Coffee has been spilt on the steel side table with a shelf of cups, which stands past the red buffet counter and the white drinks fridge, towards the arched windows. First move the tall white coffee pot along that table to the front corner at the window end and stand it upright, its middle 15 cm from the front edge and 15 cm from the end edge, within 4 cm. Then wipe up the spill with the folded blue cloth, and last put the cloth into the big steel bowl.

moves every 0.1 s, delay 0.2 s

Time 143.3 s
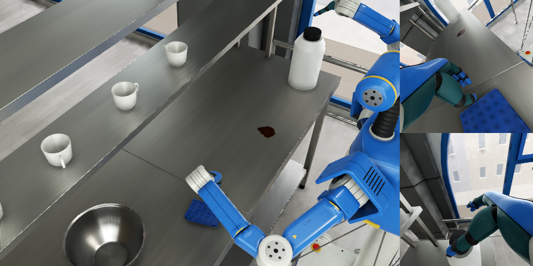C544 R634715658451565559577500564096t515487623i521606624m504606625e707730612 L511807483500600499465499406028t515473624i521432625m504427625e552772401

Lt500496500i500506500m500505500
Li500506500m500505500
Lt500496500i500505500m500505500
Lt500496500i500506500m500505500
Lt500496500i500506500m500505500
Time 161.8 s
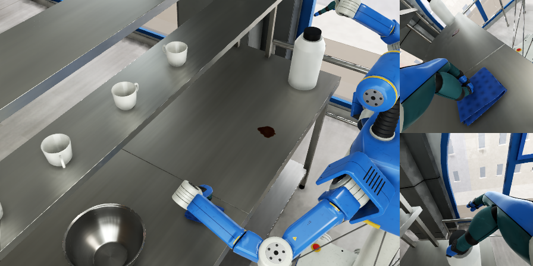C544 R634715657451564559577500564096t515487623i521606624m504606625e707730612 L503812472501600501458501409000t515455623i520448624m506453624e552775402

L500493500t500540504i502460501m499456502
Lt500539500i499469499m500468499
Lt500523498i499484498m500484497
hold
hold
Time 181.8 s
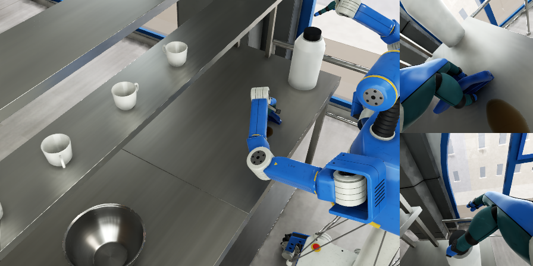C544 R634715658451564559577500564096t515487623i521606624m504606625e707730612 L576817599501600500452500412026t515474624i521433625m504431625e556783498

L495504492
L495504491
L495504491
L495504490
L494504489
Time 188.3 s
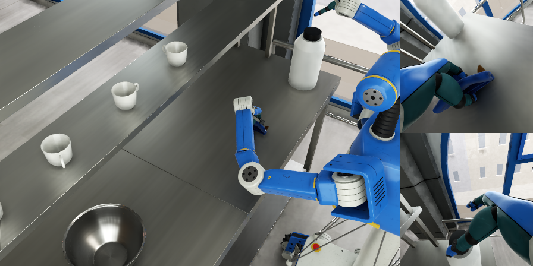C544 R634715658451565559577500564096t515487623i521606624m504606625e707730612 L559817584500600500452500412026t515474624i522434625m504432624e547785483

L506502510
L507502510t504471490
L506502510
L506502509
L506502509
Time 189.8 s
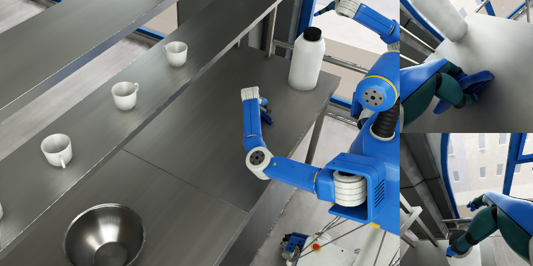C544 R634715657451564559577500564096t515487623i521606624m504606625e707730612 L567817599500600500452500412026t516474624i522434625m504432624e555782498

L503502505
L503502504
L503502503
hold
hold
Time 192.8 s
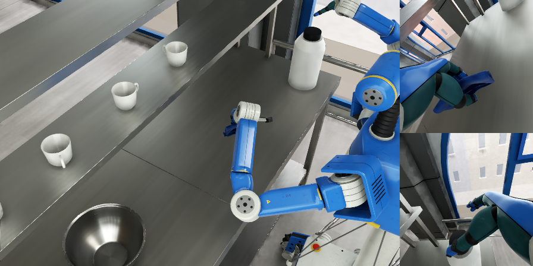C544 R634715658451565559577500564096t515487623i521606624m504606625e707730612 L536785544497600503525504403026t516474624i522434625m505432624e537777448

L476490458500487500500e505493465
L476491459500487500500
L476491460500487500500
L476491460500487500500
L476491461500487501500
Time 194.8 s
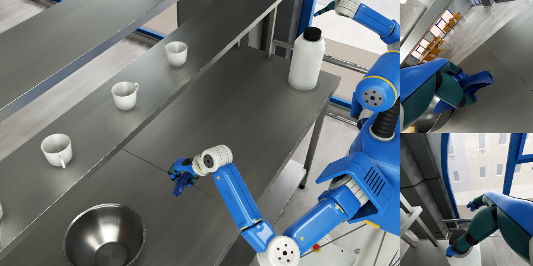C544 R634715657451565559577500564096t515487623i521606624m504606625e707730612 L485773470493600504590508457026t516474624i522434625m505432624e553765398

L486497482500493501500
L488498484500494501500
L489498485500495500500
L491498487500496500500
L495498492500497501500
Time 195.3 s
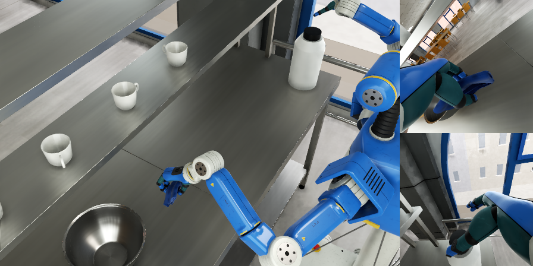C544 R634715657451565559577500564096t515487623i521606624m504606625e707730612 L477772460492600503594508468026t516474624i522434625m505432624e554763397

hold
hold
hold
hold
hold
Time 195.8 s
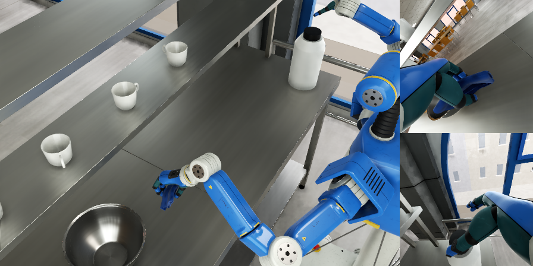C544 R634715657451565559577500564096t515487623i521606624m504606625e707730612 L474772458491600503595509472026t516474624i522434625m505432624e554763396

hold
L502498501
hold
hold
hold
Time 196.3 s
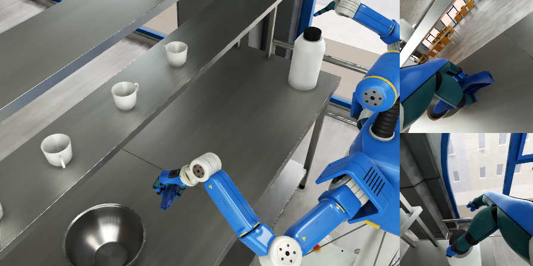C544 R634715657451565559577500564096t515487623i521606624m504606625e707730612 L474772458491600503595509472026t516474624i522434625m505432624e554763396

L498499497
L495499495500499500500
L492499493500498500500
L489498491500498500500
L487498489500497500500
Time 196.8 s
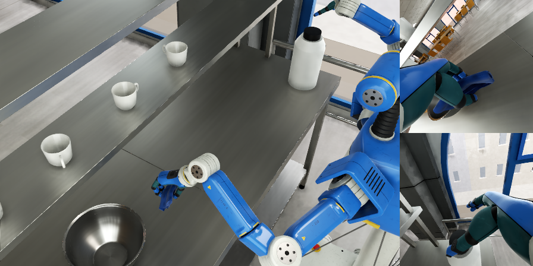C544 R634715657451565559577500564096t515487623i521606624m504606625e707730612 L473772457492600503596509473026t516474624i522434625m505432624e554763397

L485498488500497501500
L482499487500496501500
L480499486500496501500
L479499485500496501500
L477499482500495501500i498520492m499510497
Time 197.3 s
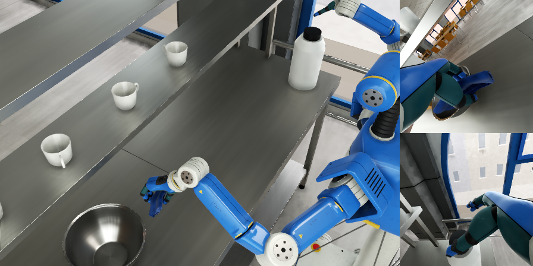C544 R634715657451565559577500564096t515487623i521606624m504606625e707730612 L464772451491600502597509478026t516474624i522434625m505432624e552763399

L476500481500495501500
L476501482500495501500
L474502482500495501500
L472504482500495501500
L471506482500494502500
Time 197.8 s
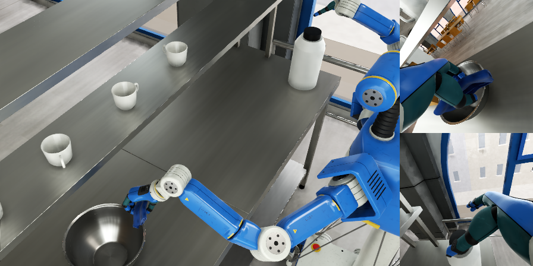C544 R634715657451565559577500564096t515487623i521606624m504606625e707730612 L450773441490600502599510487026t516474624i520434625m504432624e548762405

L472509482499494502500
L474512483499494501500
L475515485500494501500
L478520488500495502500t501471490
L482524490499495502500
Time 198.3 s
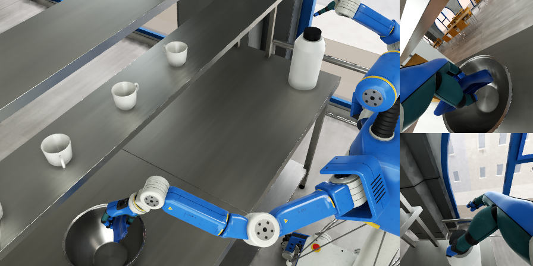C544 R634715657451564559577500564096t515487623i521606624m504606625e707730612 L434779432489599501599511497026t516474624i520434625m503432624e541760416

L487526493499495501500
L491526495500495501500
L494526498500495501500
L496524499500495501500
L497522499500496501500
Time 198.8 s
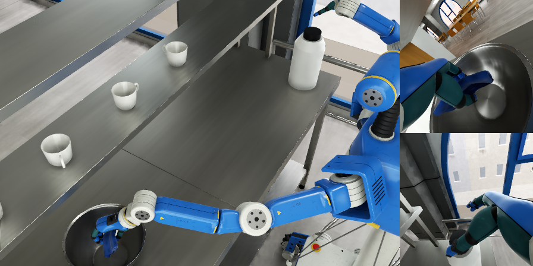C544 R634715657451565559577500564096t515487623i521606624m504606625e707730612 L426793428488599500599512507026t515474624i520434625m503432625e538761425

L499519499500497501500
L500516500500497501500
L501513500
L501510500500498500500
L501507500
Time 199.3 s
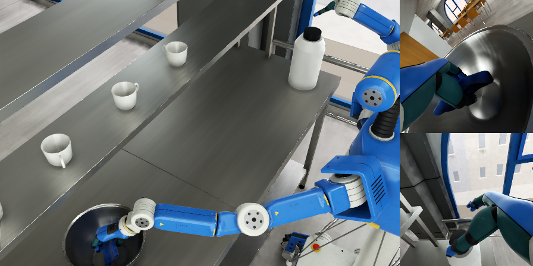C544 R634715657451565559577500564096t515487623i521606624m504606625e707730612 L424804428487599499598513513026t515474624i520434625m503432625e537765428

hold
Lt500471490m501510496
hold
hold
hold
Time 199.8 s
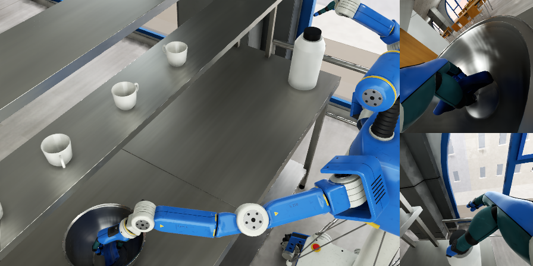C544 R634715657451565559577500564096t515487623i521606624m504606625e707730612 L424807428487599498598513514026t514474624i520434625m504432625e537767429

Lt502478493i500515495m501508497
Lt501492498i500505498m500503499
Lt500501500i500499500m500499500
Lt500503500i500497500m500497500
Lt500504500i500495500m500495500
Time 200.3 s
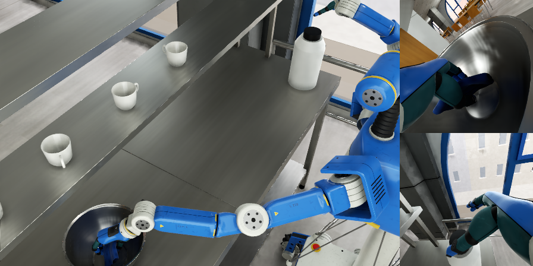C544 R634715657451565559577500564096t515487623i521606624m504606625e707730612 L424807428487599498598513514028t514475624i520433624m504431625e537767429

Lt501517500i500482500m500483500
Lt501527500i500472501m500475501
Lt501526500i501472500m500476501
Lt501515500m500483500
Lt501508499
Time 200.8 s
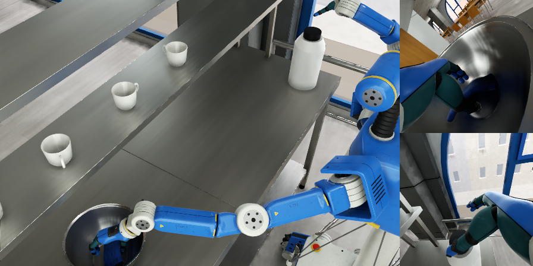C544 R634715657451565559577500564096t515487623i521606624m504606625e707730612 L424807428487599498598513514073t514497625i520408626m504409626e537767429

L501499500
hold
hold
hold
hold
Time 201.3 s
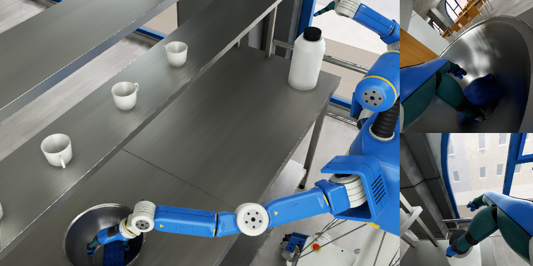C544 R634715657451565559577500564096t515487623i521606624m504606625e707730612 L424807428487599499598513514096t515509624i521397625m504397626e537767429

hold
hold
hold
hold
hold
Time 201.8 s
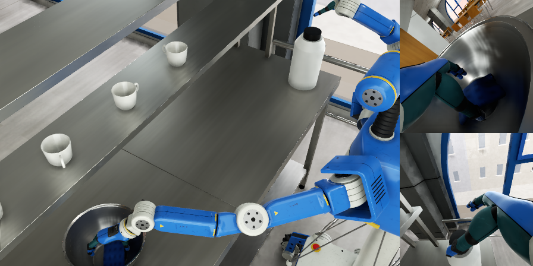C544 R634715657451565559577500564096t515487623i521606624m504606625e707730612 L424807428487599498598513514096t515509624i521397625m504397626e537767429

hold
hold
hold
hold
hold
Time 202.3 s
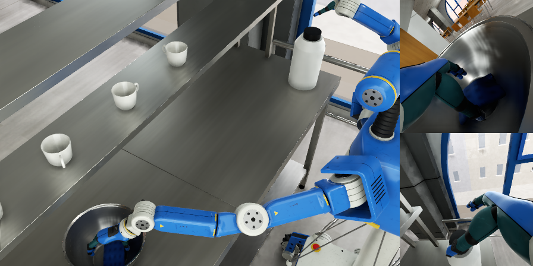C544 R634715657451565559577500564096t515487623i521606624m504606625e707730612 L424808428487599498598513514096t515509624i521397625m504397626e537767429

hold
hold
hold
hold
hold
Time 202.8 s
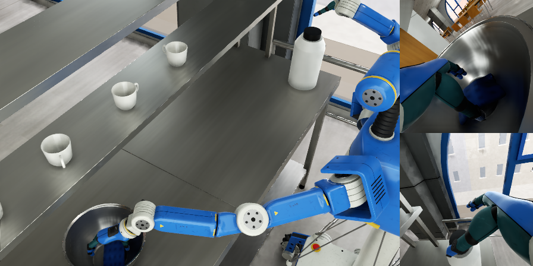C544 R634715657451565559577500564096t515487623i521606624m504606625e707730612 L424807428487599498598513514096t515509624i521397625m504397626e537767429

hold
hold
hold
hold
L502494500
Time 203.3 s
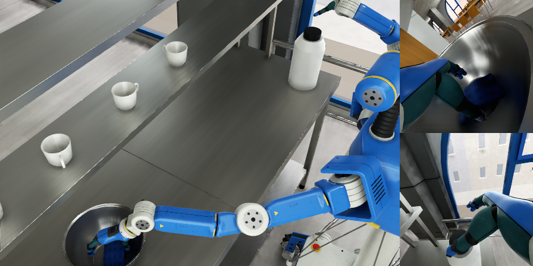C544 R634715657451565559577500564096t515487623i521606624m504606625e707730612 L424807428487599498598513514096t515509624i521397625m504397626e537767429

L503488500
L503482500500501501500
L504479500
L506474500500502500500
L508470501
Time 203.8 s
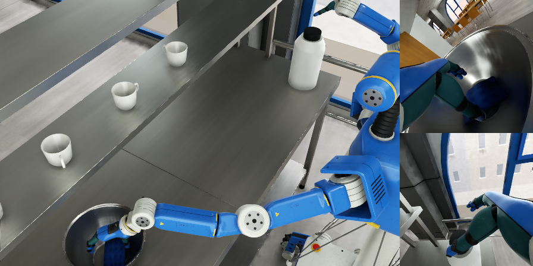C544 R634715657451565559577500564096t515487623i521606624m504606625e707730612 L425802428486599498598514514096t515509624i521397625m504397626e538766427

L511467503500502500500
L514464503500503500500e505490484
L518464505500503500500
L523465507501503500500
L528467510501503499500
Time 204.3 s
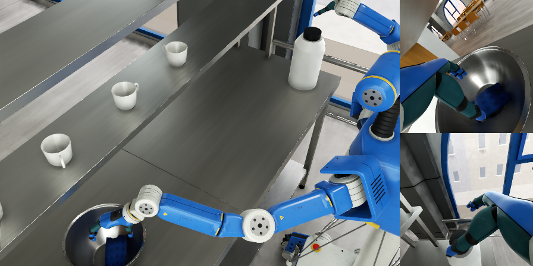C544 R634715657451565559577500564096t515487623i521606624m504606625e707730612 L430786429486599499599514510096t515509624i521397625m504397626e540762420

L533469512500503499500
L536473514500503500500
L538476515500503500500
L540479517501503499500
L541482518501503499500
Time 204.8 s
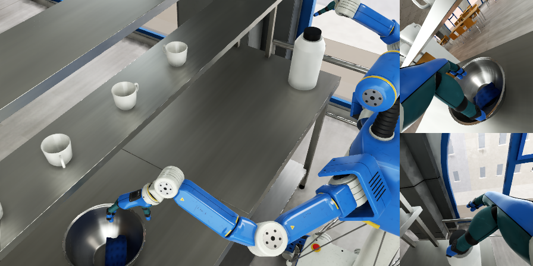C544 R634715657451565559577500564096t515487623i521606624m504606625e707730612 L446770436486599499599514504096t515509624i521397625m504397626e546760407

L539485518500503499500e513492483
L538488517500503499500e511492485
L537490517501503499500
L534491516501503499500
L530492514
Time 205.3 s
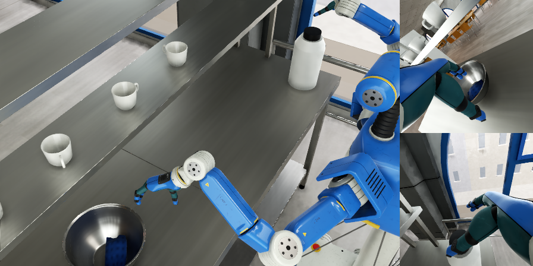C544 R634715657451565559577500564096t515487623i521606624m504606625e707731612 L467762445486599500599514499096t515509624i521397625m504397626e553757397

L528493513501502500500
L524494511501502500500
L519495509500502499500
L514496507
L511497506
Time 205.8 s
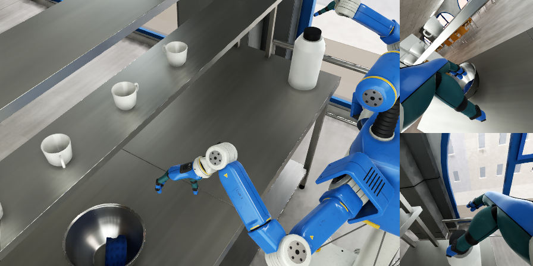C544 R634715657451565559577500564096t515487623i521606624m504606625e707731612 L482759452486599501599514495096t515509624i521397625m504397626e558755392

L507498502
L503498500
hold
hold
hold
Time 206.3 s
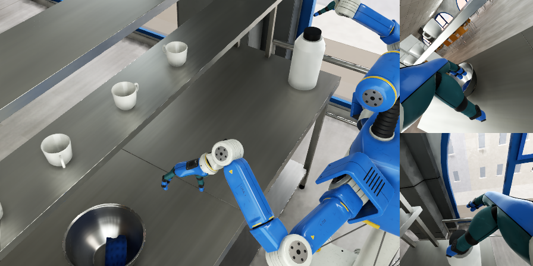C544 R634715657451565559577500564096t515487623i521606624m504606625e707731612 L486758454487599501599513494096t515509624i521397625m504397626e558755392

hold
hold
hold
hold
hold
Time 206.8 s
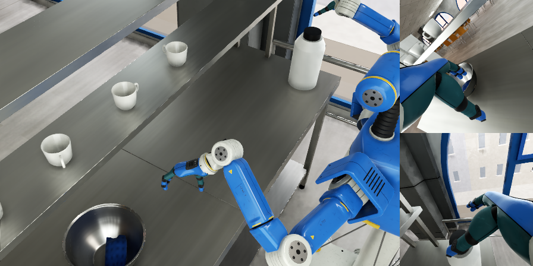C544 R634715657451565559577500564096t515487623i521606624m504606625e707731612 L486758454487599501599513494096t515509624i521397625m504397626e558755392

hold
hold
hold
hold
hold
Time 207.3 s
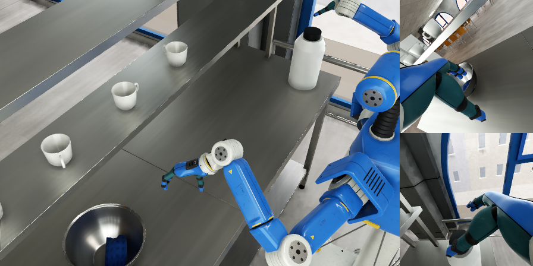C544 R634715657451565559577500564096t515487623i521606624m504606625e707731612 L486758454487599501599513494096t515509624i521397625m504397626e558755392

hold
hold
hold
hold
hold
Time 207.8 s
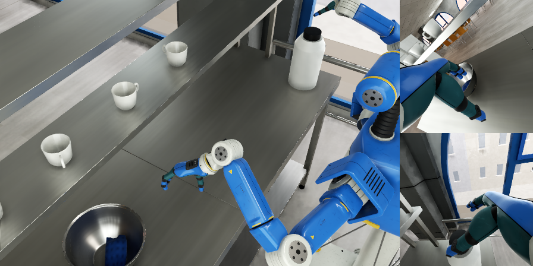C544 R634715657451565559577500564096t515487623i521606624m504606625e707731612 L486758454487599501599513494096t515509624i521397625m504397626e558755392

done
